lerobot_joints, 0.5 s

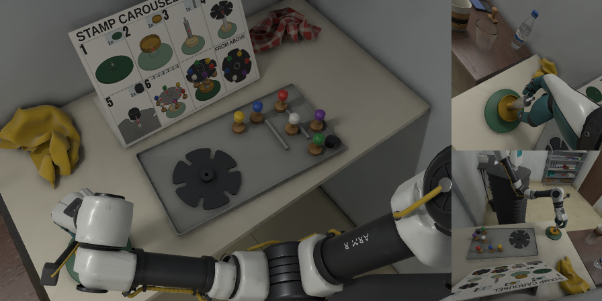R joints 24 -1 90 -22 -83 33, 544 -285 126, -1 0 -100, 81 -59 -1, 38, tips 15 21 124, 24 73 125, 7 73 125, -10 40 62, -21 38 57. Torso joints 429. Base. Camera 294 -8 885, -3 -52 -85, -100 2 2
{"j1.pos": 23.7, "j2.pos": -1.0, "j3.pos": 89.7, "j4.pos": -22.2, "j5.pos": -83.0, "j6.pos": 33.0, "grip.pos": 39, "thumb_x.pos": 15.2, "thumb_y.pos": 20.7, "thumb_z.pos": 124.5, "index_x.pos": 23.6, "index_y.pos": 73.2, "index_z.pos": 125.0, "middle_x.pos": 6.6, "middle_y.pos": 73.2, "middle_z.pos": 125.4, "ring_x.pos": -9.5, "ring_y.pos": 40.2, "ring_z.pos": 62.2, "little_x.pos": -21.2, "little_y.pos": 38.5, "little_z.pos": 56.7, "t1.pos": 428.8, "forward.pos": 0.0, "left.pos": 0.0, "turn_left.pos": 0.0}

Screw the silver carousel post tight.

{"j1.pos": 24.0, "j2.pos": 17.5, "j3.pos": 93.4, "j4.pos": 33.2, "j5.pos": -83.3, "j6.pos": -23.2, "grip.pos": 39, "thumb_x.pos": 14.9, "thumb_y.pos": 20.7, "thumb_z.pos": 124.5, "index_x.pos": 24.1, "index_y.pos": 73.4, "index_z.pos": 125.0, "middle_x.pos": 6.6, "middle_y.pos": 73.7, "middle_z.pos": 125.4, "ring_x.pos": -9.5, "ring_y.pos": 40.1, "ring_z.pos": 65.1, "little_x.pos": -20.9, "little_y.pos": 39.1, "little_z.pos": 58.9, "t1.pos": 428.8, "forward.pos": 0.0, "left.pos": -0.1, "turn_left.pos": 0.0}
